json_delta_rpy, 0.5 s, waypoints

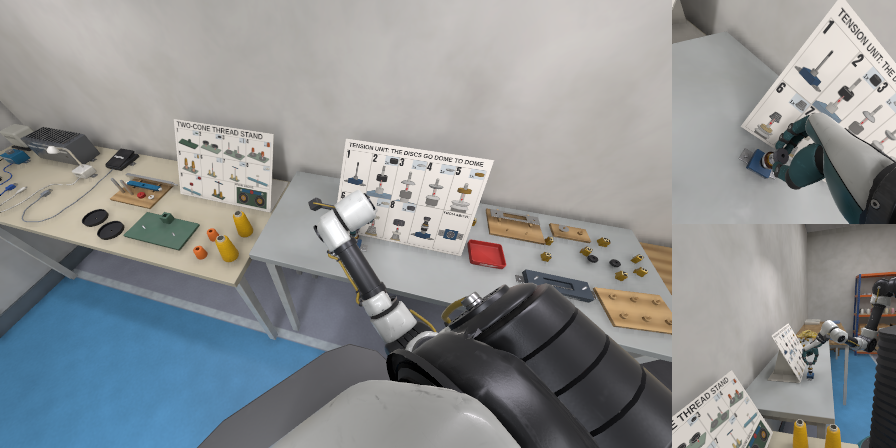R 433 -346 91, 0 0 -100, 69 -73 0, 17, tips 15 30 124, 24 62 125, 6 63 125, -10 43 56, -22 42 51. Base. Head -32 50. Camera 57 -45 688, 54 -34 -77, -53 -85 0

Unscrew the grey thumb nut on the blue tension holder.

{"arm": {"position": {"x": -0.9, "y": -0.2, "z": 0.6}, "rotation": {"roll": 0.0, "pitch": 0.1, "yaw": 20.1}, "grip": 0.03, "thumb": {"thumb_x": 1.0, "thumb_y": 16.6, "thumb_z": -5.3}, "index": {"index_x": -1.3, "index_y": -10.0, "index_z": -3.3}, "middle": {"middle_x": 0.0, "middle_y": -7.4, "middle_z": -3.2}, "ring": {"ring_x": -0.1, "ring_y": -0.3, "ring_z": -0.1}, "little": {"little_x": 0.5, "little_y": -0.3, "little_z": 0.2}}, "base": {"forward": 0.0, "left": 0.0, "turn_left": 0.1}}
